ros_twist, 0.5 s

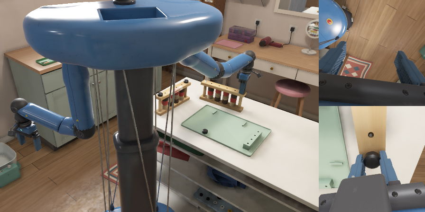R 366 -759 943, 0 0 -100, 73 -68 0, 31. L 220 472 864, 0 0 -100, 64 77 0, 94. Base. Camera -1007 152 1768, 82 -23 -52, -26 -97 2

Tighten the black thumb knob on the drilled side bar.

right_twist: {linear: {x: 0.000, y: -0.002, z: -0.005}, angular: {x: 0.00, y: 0.00, z: -0.29}}
right_gripper: {position: 0.000}
left_twist: {linear: {x: 0.000, y: 0.000, z: 0.000}, angular: {x: 0.00, y: 0.00, z: 0.00}}
left_gripper: {position: 0.094}
cmd_vel: {linear: {x: 0.000, y: 0.000}, angular: {z: 0.000}}
